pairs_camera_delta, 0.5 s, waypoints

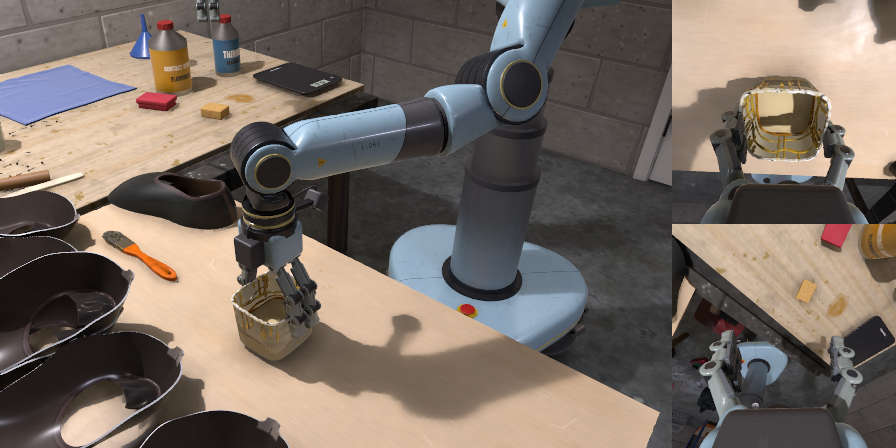R -274 -461 1277, -2 83 55, -10 -55 83, 104. L -81 117 784, 0 84 55, -78 -35 53, 85. Camera 583, 2 -83 -55

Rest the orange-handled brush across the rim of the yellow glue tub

R: position x=+0 y=+0 z=+0 | L: position x=-1 y=+5 z=+3 rotation rx=+0.1 ry=+0.0 rz=+0.0 grip=+18
